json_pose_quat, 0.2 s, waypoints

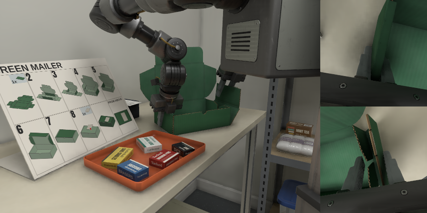R 536 -42 112, 33 20 -92, 18 -97 -14, 34. L 484 230 24, 41 8 -91, 20 -98 0, 9. Base. Camera -412 444 308, 95 -22 -23, -23 -97 -1
{"right": {"position": [0.536, -0.042, 0.112], "rotation": [0.088, -0.977, -0.078, -0.177], "gripper": 0.034}, "left": {"position": [0.484, 0.230, 0.024], "rotation": [0.021, -0.972, -0.100, -0.211], "gripper": 0.009}, "base": [0.000, 0.000, 0.000]}

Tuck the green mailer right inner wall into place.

{"right": {"position": [0.532, -0.013, 0.113], "rotation": [0.067, -0.974, -0.084, -0.202], "gripper": 0.056}, "left": {"position": [0.485, 0.230, 0.022], "rotation": [0.023, -0.971, -0.096, -0.219], "gripper": 0.001}}
